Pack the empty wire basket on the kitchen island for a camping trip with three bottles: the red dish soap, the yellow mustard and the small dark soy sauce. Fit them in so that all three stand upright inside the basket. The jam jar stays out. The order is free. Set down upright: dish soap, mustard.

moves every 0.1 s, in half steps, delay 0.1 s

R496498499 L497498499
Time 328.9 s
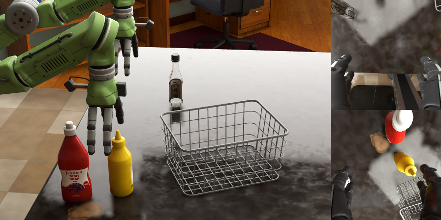C527 R466662533500600500513500599126t518426647i518574647m482574647r482426647e393627539 L469662645500600500487500401126t518574647i518426647m482426647r482574647e395622643

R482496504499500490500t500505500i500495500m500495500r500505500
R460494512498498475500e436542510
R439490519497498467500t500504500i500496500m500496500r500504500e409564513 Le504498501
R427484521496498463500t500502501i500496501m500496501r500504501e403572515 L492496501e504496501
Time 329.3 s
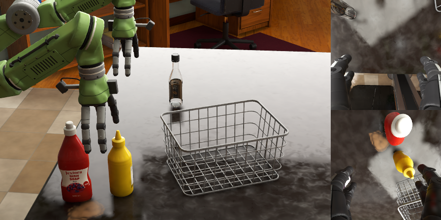C527 R462662535511599498512500599122t518431647i518569647m482569647r482431647e387632540 L470662645500600500487500401126t518574647i518426647m482426647r482574647e395622643

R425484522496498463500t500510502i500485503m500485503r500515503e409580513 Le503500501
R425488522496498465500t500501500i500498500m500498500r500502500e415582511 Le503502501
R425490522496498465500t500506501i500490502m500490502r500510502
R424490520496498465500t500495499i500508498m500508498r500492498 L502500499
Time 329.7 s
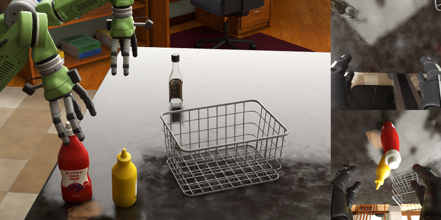C527 R447658540537593495511501599109t518436648i518561649m482561649r482439649e367648543 L469662645500600500487500401126t518574647i518426647m482426647r482574647e395622643

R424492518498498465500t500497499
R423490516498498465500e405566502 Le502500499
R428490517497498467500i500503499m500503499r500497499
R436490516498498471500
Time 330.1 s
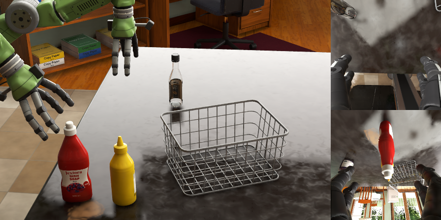C527 R431655544562578494510500600118t518433647i518567647m482567647r482433647e343666545 L469662645500600500487500401126t518574647i518426647m482426647r482574647e395622643

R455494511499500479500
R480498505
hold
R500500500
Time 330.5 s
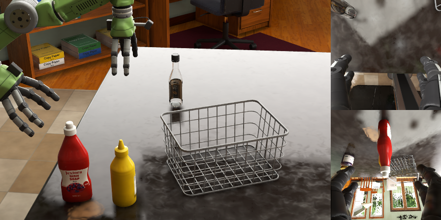C527 R426654545570572493510500600119t518433647i518567647m482567647r482433647e336671544 L469662645500600500487500401126t518574647i518426647m482426647r482574647e395622643

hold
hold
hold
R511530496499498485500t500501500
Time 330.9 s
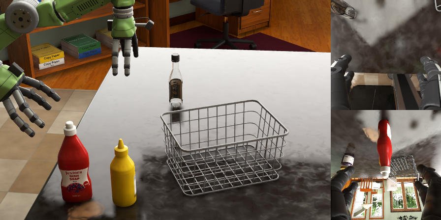C527 R426654545569572493510500600119t518433647i518567647m482567647r482433647e336671544 L469662645500600500487500401126t518574647i518426647m482426647r482574647e395622643

R527564493496498472500t500507500i500494500m500494500r500506500
R535582492496498463500t500512500i500489500m500489500r500511500
R536580494497498463500i500489500m500489500r500511500
R536576494499498462500t500507499i500490499m500490499r500510499
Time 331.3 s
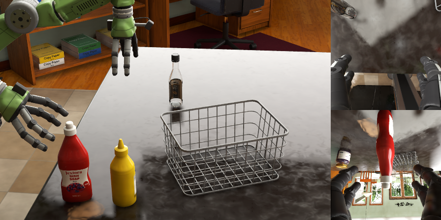C527 R432666544581558492508501600102t518442647i518560647m482560647r482440647e328682543 L469662645500600500487500401126t518574647i518426647m482426647r482574647e395622643

R532572495500500464500t500504500i500489500m500489500r500511500
R527562497499500468500t500504500i500489500m500489500r500511500
R519548500498498475500t500506500i500488500m500488500r500512500
R511528500499498485500t500508500i500488500m500488500r500512500
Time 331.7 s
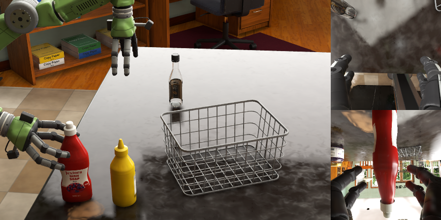C527 R439680543592539492508500600083t518448647i518547647m482547647r482453647e312686542 L469662645500600500487500401126t518574647i518426647m482426647r482574647e395622643

Rt500508500i500488500m500488500r500512500
Rt500508500i500488500m500488500r500512500
Rt500508500i500488500m500488500r500512500
Rt500510500i500488500m500488500r500512500
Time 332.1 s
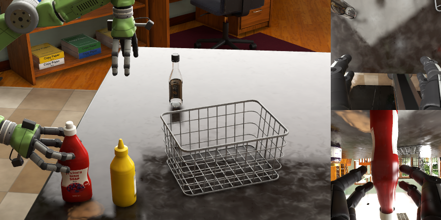C527 R440682543593535493507500600059t518458647i518533647m482533647r482467647e309686542 L469662645500600500487500401126t518574647i518426647m482426647r482574647e395622643

Rt500512500i500501500m500493500r500507500
Rt500512500m500494500r500500499
Rt500506500i500498499m500498499r500503499
Rt500508498i500481495m500481494r500516495
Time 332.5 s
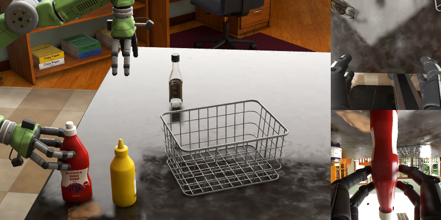C527 R440682543594535493507500600047t518469647i518532647m482528648r482473647e309686542 L469662645500600500487500401126t518574647i518426647m482426647r482574647e395622643

Rt500517494i500466489m500467486r500530489
Rt500526490i500459482m500458479r500538482
Ri500461483m500460480
Rm500461481
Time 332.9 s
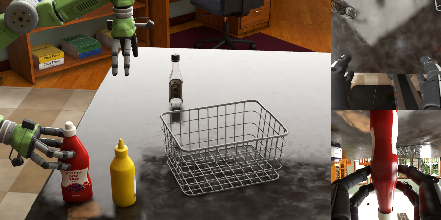C527 R440682543593535493507500600043t518469646i518528646m482525646r482475646e309686542 L469662645500600500487500401126t518574647i518426647m482426647r482574647e395622643

hold
hold
R509474507500498500500
R526450519
R546422528499496498500
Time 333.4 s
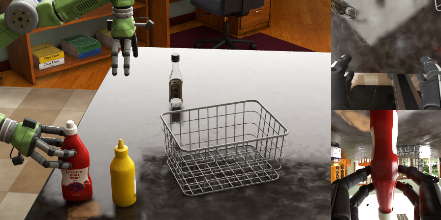C527 R442680544593535494507500600043t519469646i518528646m482525647r482475646e310686542 L469662645500600500487500401126t518574647i518426647m482426647r482574647e395622643

R557416535500496500500
R566414536
R570420535500498500500
R574422535500498500500
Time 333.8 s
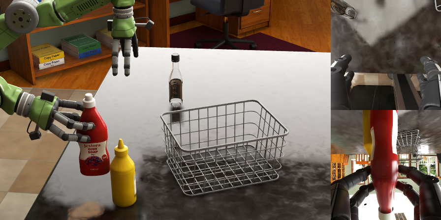C527 R455664551593536495505500600043t519469646i518528646m482525647r482475646e331688544 L470662645500600500487500401126t518574647i518426647m482426647r482574647e395622643

R578422534500496500500
R582426528
R585432523500498500500
R586440521500498500500
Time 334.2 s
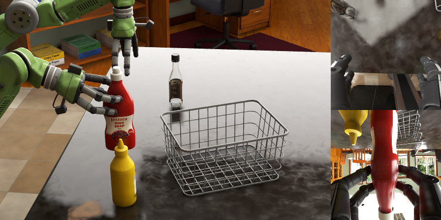C527 R472650557593536497503501600043t519469646i518528646m482525647r482475646e356682548 L469662645500600500487500401126t518574647i518426647m482426647r482574647e395622643

R585446519
R590452515
R596458513502498499500
R603466510
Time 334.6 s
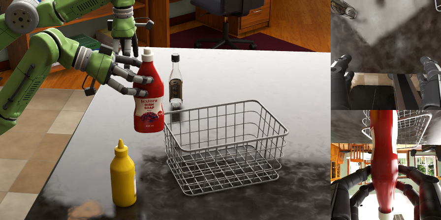C527 R491640561593537497502501600043t519469646i518528646m482525647r482475646e376672552 L470662645500600500487500401126t518574647i518426647m482426647r482574647e395622643

R605474510499498498500
R607484509499498498500
R606490507
R606496505
